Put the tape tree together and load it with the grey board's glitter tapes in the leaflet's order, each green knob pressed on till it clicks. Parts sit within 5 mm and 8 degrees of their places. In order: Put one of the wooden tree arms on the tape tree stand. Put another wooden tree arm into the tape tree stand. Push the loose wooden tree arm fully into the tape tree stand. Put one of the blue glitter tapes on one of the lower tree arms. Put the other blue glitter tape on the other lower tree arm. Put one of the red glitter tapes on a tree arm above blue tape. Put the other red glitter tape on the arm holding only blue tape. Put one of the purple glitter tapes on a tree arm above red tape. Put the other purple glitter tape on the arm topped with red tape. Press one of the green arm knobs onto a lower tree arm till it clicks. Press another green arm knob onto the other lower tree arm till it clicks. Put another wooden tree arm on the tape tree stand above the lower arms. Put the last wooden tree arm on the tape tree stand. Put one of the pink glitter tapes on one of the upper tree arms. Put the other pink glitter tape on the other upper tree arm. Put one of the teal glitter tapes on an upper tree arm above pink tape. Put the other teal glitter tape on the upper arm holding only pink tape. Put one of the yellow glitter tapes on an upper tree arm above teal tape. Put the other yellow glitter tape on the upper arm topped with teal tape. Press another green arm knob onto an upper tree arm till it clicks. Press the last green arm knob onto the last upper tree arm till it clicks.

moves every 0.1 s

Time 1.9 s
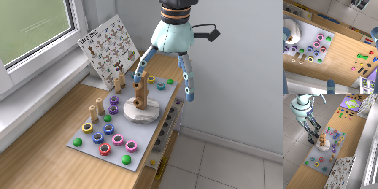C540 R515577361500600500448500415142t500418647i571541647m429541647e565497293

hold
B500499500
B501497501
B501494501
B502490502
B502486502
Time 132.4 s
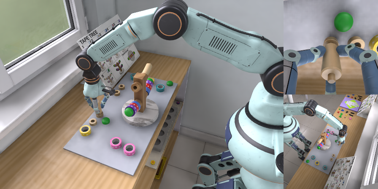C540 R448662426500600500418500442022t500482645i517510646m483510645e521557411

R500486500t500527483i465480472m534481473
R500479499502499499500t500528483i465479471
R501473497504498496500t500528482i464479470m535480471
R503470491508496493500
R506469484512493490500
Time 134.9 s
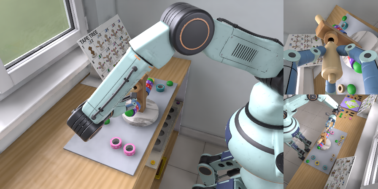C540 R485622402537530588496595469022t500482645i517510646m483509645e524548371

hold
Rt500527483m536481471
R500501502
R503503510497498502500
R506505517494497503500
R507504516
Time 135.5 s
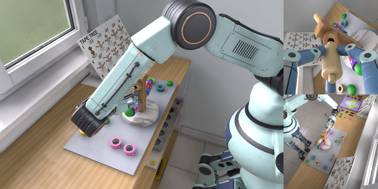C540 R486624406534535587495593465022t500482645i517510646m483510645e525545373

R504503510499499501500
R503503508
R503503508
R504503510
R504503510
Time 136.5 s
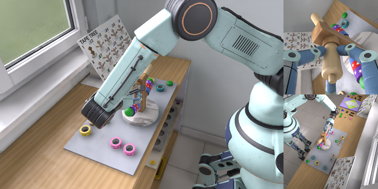C540 R489626413533536587494593464022t500482645i517510646m484510645e526542377

hold
R501501503
Rt500521488i471482478m529485480
Rt500507497i489493495m511494495
Rt500499500i501500500m499500500
Rt500497500i502501500m497501500
Rt500495500i503502500m496502500
Rt500481501i515509500m485509501
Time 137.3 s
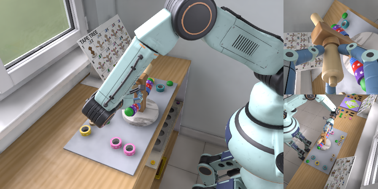C540 R489626414533536587494593464030t500478645i521512646m480511645e526542377

Ri518510500m484509501
Rt500487501i513507500m488507501
Ri505503500
hold
R500500499
R497498492t500499500i499499500
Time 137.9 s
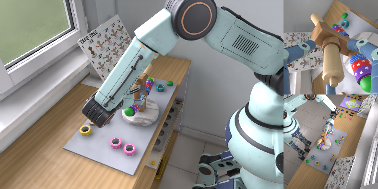C540 R489626414533536587494593464062t500462646i535520646m466519647e526542377

R493495484
R490492477
R488491473499500501500
R488491472496502503500
R487493471493504505500
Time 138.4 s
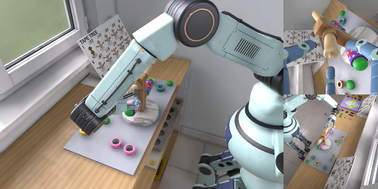C540 R484622402533539586492592461062t500461646i534519646m466519647e526544372

R487501474490505508500
R486508476487506510500
R487513480486507510500
R488517484486507510500
R489520488486507511500
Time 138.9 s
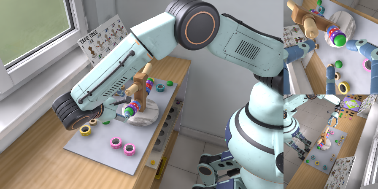C540 R477628389534562571472578444062t500461646i534519646m466519647e526545370

R491521490486507511500
R492521492486506511500
R493522494485506510500
R494523496485507510500
R494522498486507511500
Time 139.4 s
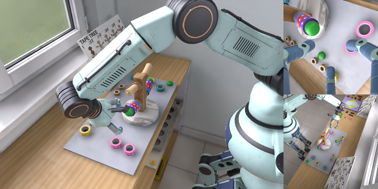C540 R473640384528584547451555432062t500461646i534519646m466519647e526543375

R496522499486507511500
R497521499485507511500
R498521500485507511500
R498520502486507511500
R499519502487506510500
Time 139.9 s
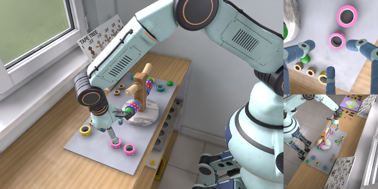C540 R470652383514597521434525429062t500461646i534519646m466519647e528538383

R500515502488505509500
R501512501490505507500
R501509501492504506500
R500505501
hold
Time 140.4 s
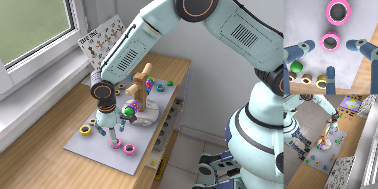C540 R470658384503600505427505432062t500461646i534519646m466519647e530536389

hold
R501506500
R503513501
R503519501
R502521501
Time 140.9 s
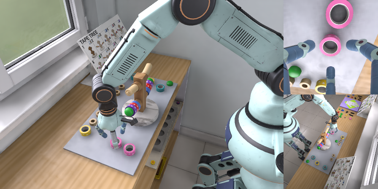C540 R471663384503600505427506432062t500461646i534519646m466519647e528538389

R502520501
R501516501
R501510501
hold
hold
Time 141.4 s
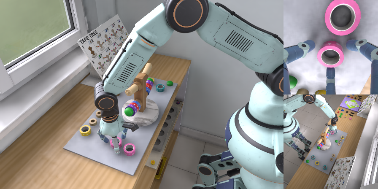C540 R471670384503600505427506432062t500461646i534519646m466519647e525542389

hold
Rt500511500i490495500m510494500
hold
Rt500511500i490494500m511494500
Rt500504499i495497498m506497498
Rt500514495i482490492m518490491
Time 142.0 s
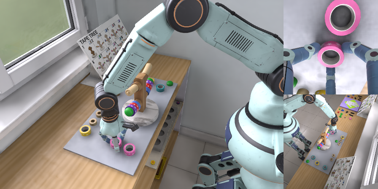C540 R471670384503600505427505432043t500471647i526515647m475514647e525542389

Rt500525488i468482481m531482480
R500497500t500531483i462479473m537478473
R499490499t500531483
R499485499502499498500
R499483498506497495500i463479474
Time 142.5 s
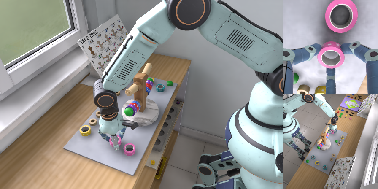C540 R471667384504600506427507431038t500474645i524514645m477514645e526541388

R499483498510496492500t500529484
R499483497513495490500
R500484498514494489500
R501483499514494489500
R502482499514494489500
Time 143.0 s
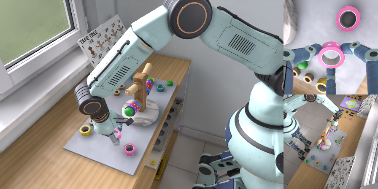C540 R472657384520594529438534430038t500474645i524514645m477514645e525544381

R503482500514494490500
R504483501514494490500
R504482502514495489500
R505482503514495489500
R506481504514494489500
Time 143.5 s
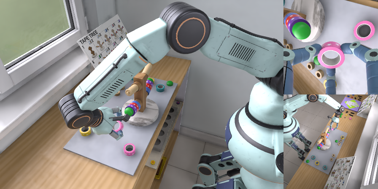C540 R474647385532578553454562436038t500474645i524514645m477514645e523550373

R506481505514494489500
R506480507514494490500
R507479508514494489500
R508478509514494489500
R508478510514494489500
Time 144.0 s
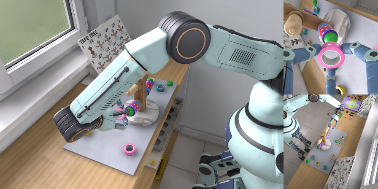C540 R478635390538555574475583451038t500474645i524514645m477514645e522553369

R508477511515495489500
R507479511514495490500
R507480511513495490500
R506484509511496492500
R504490506508497494500
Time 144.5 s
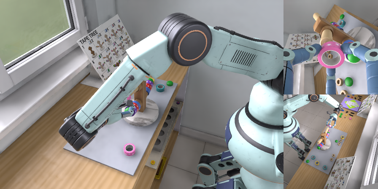C540 R482623396537529588495596471038t500474645i524514645m477514645e522553367

R502496503505498496500
R500498501503499498500
hold
hold
R500501500t500529485i462479473m536477474
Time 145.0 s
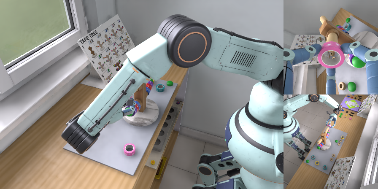C540 R482621397537523590499597476038t500474645i524514645m477514645e522554367

hold
hold
hold
R501501500
hold
R500500500
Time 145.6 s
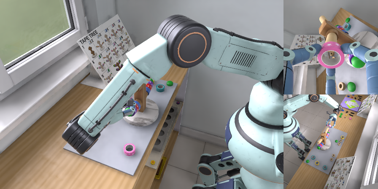C540 R482622397537523590499597476038t500474645i523514645m477514645e522554367

hold
R500500501
R502500506498499500500
R503501511497499501500
R504502513
R505503513
